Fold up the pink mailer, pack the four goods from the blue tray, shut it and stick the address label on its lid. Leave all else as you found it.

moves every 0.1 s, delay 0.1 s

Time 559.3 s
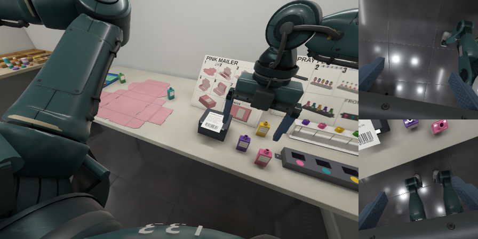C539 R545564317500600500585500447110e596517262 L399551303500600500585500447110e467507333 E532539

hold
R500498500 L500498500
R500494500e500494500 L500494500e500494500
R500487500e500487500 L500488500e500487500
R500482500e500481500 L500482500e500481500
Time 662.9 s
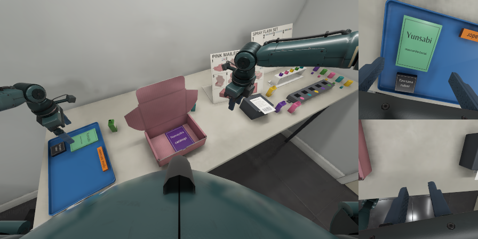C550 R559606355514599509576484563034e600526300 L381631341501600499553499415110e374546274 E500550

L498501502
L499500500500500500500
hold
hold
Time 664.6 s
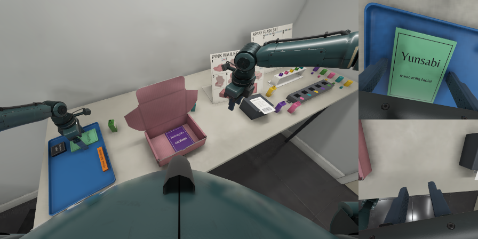C550 R559606355514599509576484563034e600526300 L384653344500600500551499414100e380556282 E500550

hold
hold
hold
L500498500
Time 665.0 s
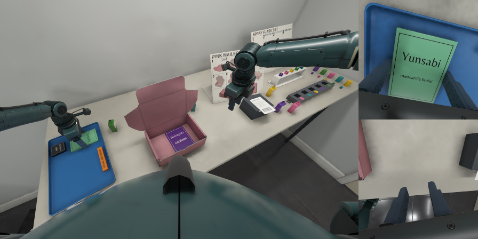C550 R559606355514599509576484563034e600526300 L384653345500600500551500414085e380556282 E500550

L500488500
L500476500
L501470499500499500490
L504469498500498500500e492483491
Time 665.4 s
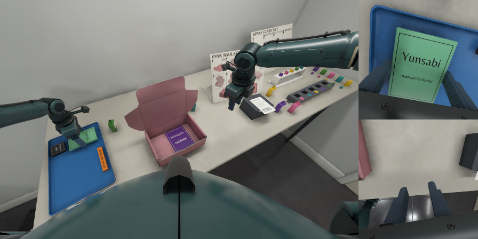C550 R559606355514599509576484563034e600526300 L384647344500600500551500414085e378553280 E500550

L508470495500497500500e492484491
L514472491499496500500e492487488
L521474486499494500500e492490486
L527476484500492500500e492490485
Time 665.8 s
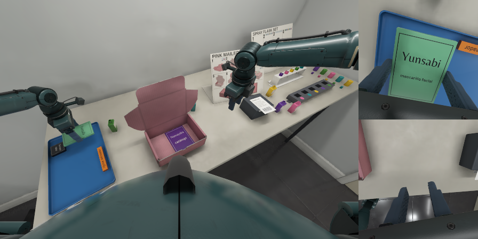C550 R559606355514599509576484563034e600526300 L387634342500600500555500417084e375546276 E500550

L529479482500491500500e493491486
L529483481500491500500e495494490
L531490481499491499500
L534496479499490499500
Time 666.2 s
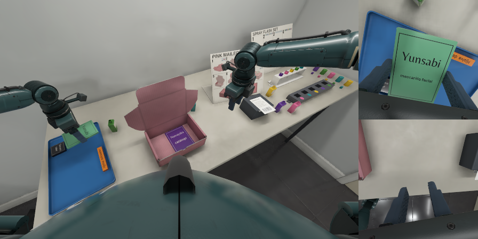C550 R559606355514599509576484563034e600526300 L399625334500600500565501424084e372543270 E500550

L541497474500487500500
L546497471500486500500
L546498471500486499500
L543500473499486499500
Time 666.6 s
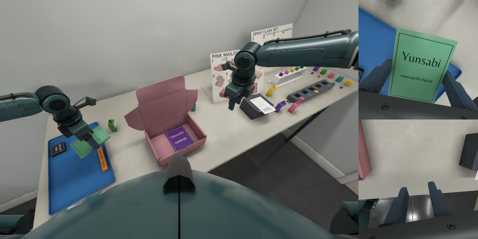C550 R559606355514599509576484563034e600526300 L417623323500600500578500437084e371543269 E500550

L538501479499488500500e507500516
L534501485500489500500e509499519
L533501491500489499500
L533501495500489499500
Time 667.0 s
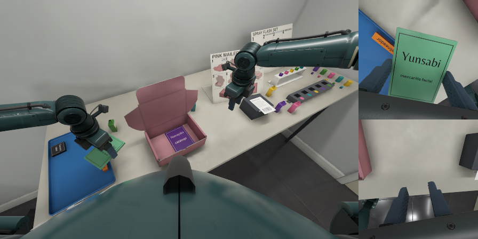C550 R559606355514599509576484563034e600526300 L433623314500600500588500453084e374543275 E500550

L532501499500488500500
L532503504500487500500
L533503511500487500500
L535502516500486500500
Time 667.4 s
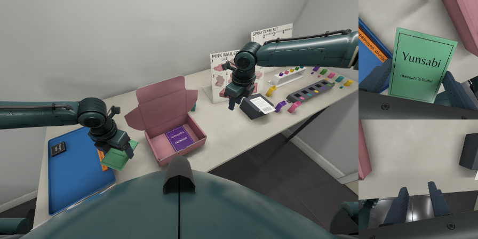C550 R559606355514599509576484563034e600526300 L446624313500600500594500467084e382545286 E500550

L542503522500483500500e535504535
L548503527500480499500
L552503530500478499500
L554504531500477500500
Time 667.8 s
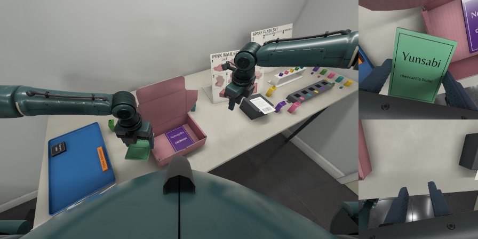C550 R559606355514599509576484563034e600526300 L463625320500600500600500491084e397548301 E500550

L554504532501477500500
L551504531501478500500e553507520
L544503528501480499500
L536502524501483499500
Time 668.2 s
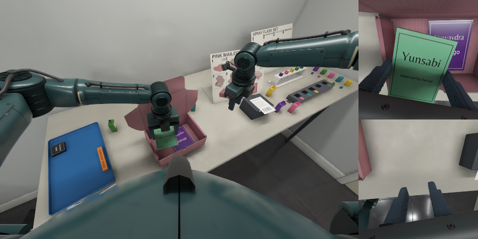C550 R559606355514599509576484563034e600526300 L489627335500600499596501529084e420553312 E500550

L526502518501488500500
L517501512501493500500
L508500506
L502500502500499500500
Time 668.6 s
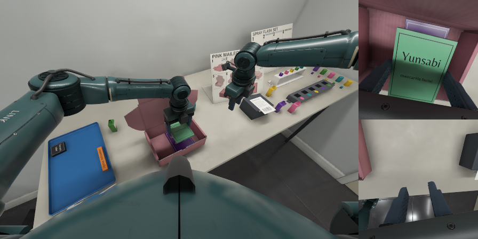C550 R559606355514599509576484563034e600526300 L501628343500600500589500547084e434555315 E500550

hold
hold
L498509503
L497520506
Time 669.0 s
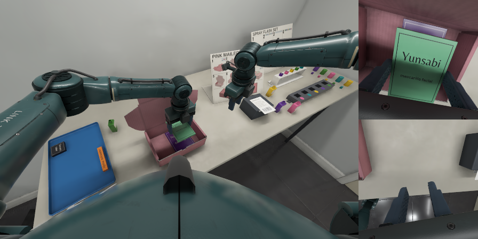C550 R559606355514599509576484563034e600526300 L502628343500600500588500547084e435555315 E500550

L497528505
L498530503e505513497
L500530501e507512497
L501526501
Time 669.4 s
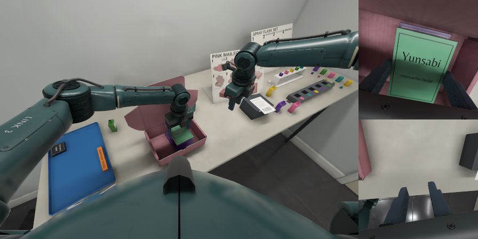C550 R559606355514599509576484563034e600526300 L501639345500600500588500547084e437561313 E500550

L501521501
L500516501
L500513501
L500511500
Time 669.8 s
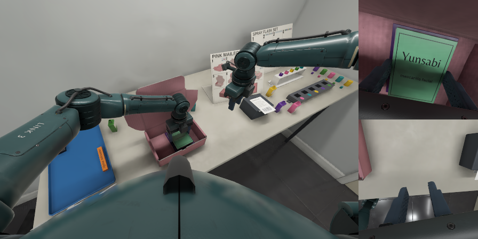C550 R559606355514599509576484563034e600526300 L501649346500600500588500547084e440566312 E500550

L501506499
hold
L500502499500500500500
hold
L500500500
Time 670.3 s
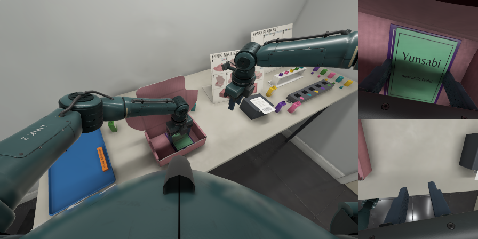C550 R559606355514599509576484563034e600526300 L501651346500600500588500547084e441567312 E500550

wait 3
L500500500500500500514
L500500500500500500512
hold
hold
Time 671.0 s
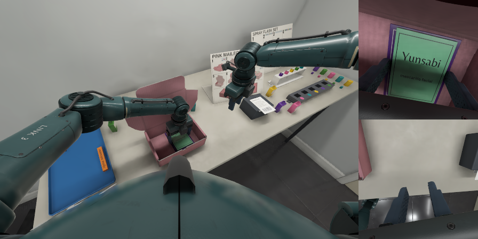C550 R559606355514599509576484563034e600526300 L501651346500600500588500547096e441567312 E500550

L500499500
L500489500
L500476500
L499465499
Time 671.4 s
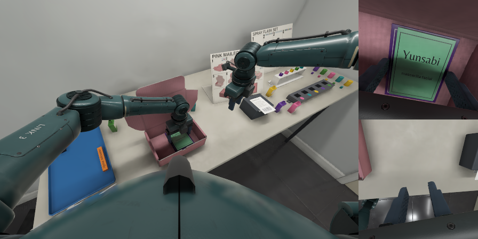C550 R559606355514599509576484563034e600526300 L501648346500600500588500547096e440566312 E500550

L497460497
L497460495e488476505
L495464492500501500500
L491473488500503500500
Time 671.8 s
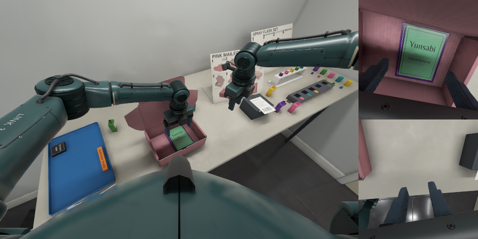C550 R559606355514599509576484563034e600526300 L500631344501600501588499547096e435558314 E500550

L485483486499506500500
L474492483499511500500
L462497477500516501500
L454500472500520501500
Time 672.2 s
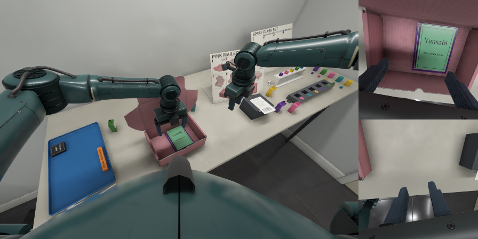C550 R559606355514599509576484563034e600526300 L491625337501600500593499535096e424553313 E500550

L449500468499522500500e448490479
L446499467499523500500
L444498467500524500500
L447499468500523500500
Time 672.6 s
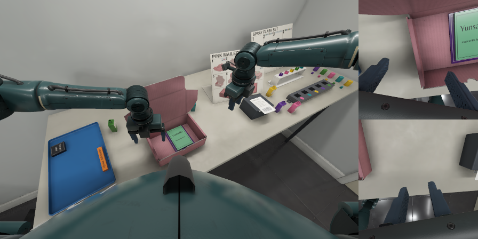C550 R559606355514599509576484563034e600526300 L472624326501600500600499508096e402549305 E500550

L452500471499520501500
L457500477499517501500
L461499483499515501500
L462500488500513500500e476492466
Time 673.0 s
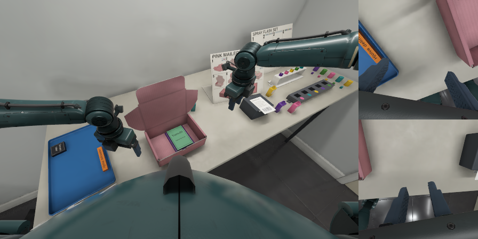C550 R559606355514599509576484563034e600526300 L449624313501600500597499474096e383547288 E500550

L462500492500512500500
L462500496500511501500
L460500500499510501500
L454500506499510500500
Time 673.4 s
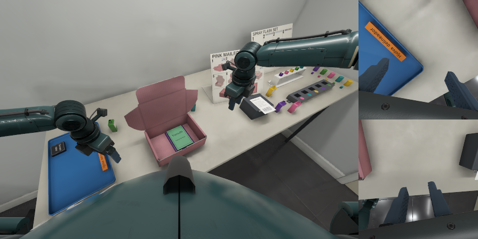C550 R559606355514599509576484563034e600526300 L432623310500600500590500457096e373544273 E500550

L447499511500511500500
L442499514500512501500
L440498515500512501500
L439498516500512500500
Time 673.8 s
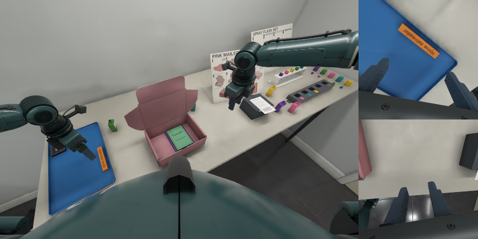C550 R559606355514599509576484563034e600526300 L409623315501600500582499443096e368543259 E500550

L438500517500513500500
L442502516500512501500
L448503514500511501500
L452507514501510501500e500499507
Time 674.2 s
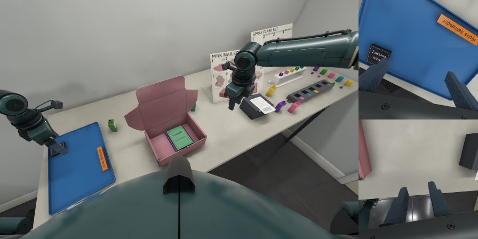C550 R559606355514599509576484563034e600526300 L383623322501600499571499429096e366543253 E500550

L454512513501509500500e502499512
L457515512500509500500
L459516511500509501500
L468514508501507501500
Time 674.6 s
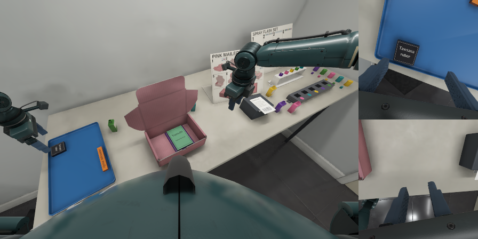C550 R559606355514599509576484563034e600526300 L365628327501600499562499421096e368543258 E500550

L478510505501504501500
L489505503
L496502501
hold
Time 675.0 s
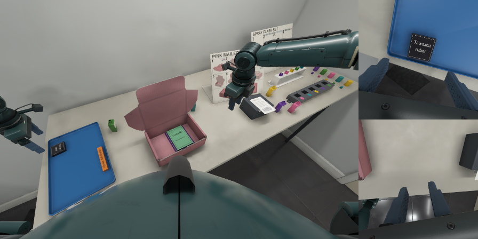C550 R559606355514599509576484563034e600526300 L355632330500600500556500417096e369545263 E500550

L500500500
L501501500500500500475
L504509502
L509521504500501500500
L510529504
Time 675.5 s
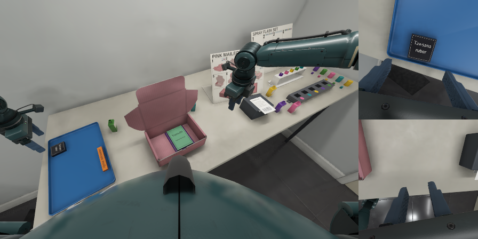C550 R559606355514599509576484563034e600526300 L355634330500600500556500417083e369546264 E500550

L510531504
L507528502
L504524501
L501517500e505505511
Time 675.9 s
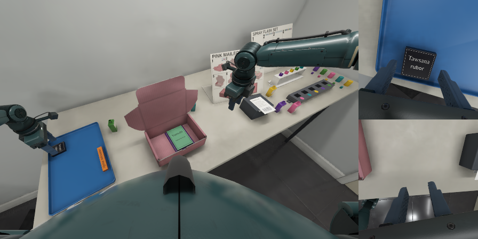C550 R559606355514599509576484563034e600526300 L360646332500600500555500417071e372551270 E500550

L500513500e504503508
L499507500e502503503
hold
L500500500
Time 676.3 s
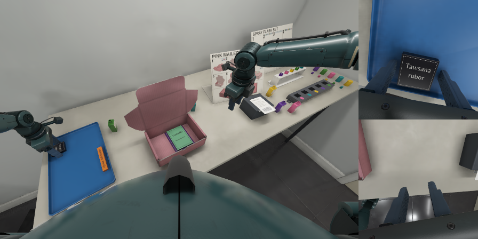C550 R559606355514599509576484563034e600526300 L360652332500600500555500417071e374553273 E500550

hold
L500500501500500500478
hold
hold
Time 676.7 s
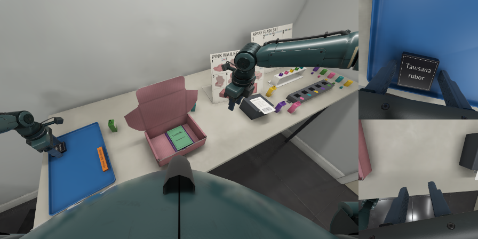C550 R559606355514599509576484563034e600526300 L360653332500600500555500417066e374553273 E500550

hold
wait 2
L500499500500500500492
L500491500
L500479500
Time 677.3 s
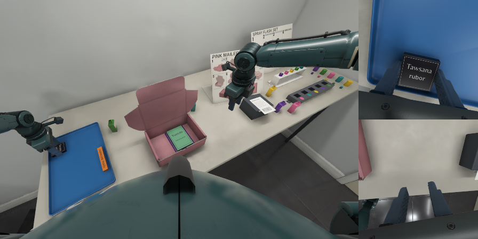C550 R559606355514599509576484563034e600526300 L360653332500600500555500417055e374553273 E500550

L502471499
L504468499500499500500
L508469498500498500500
L514473496499497500500
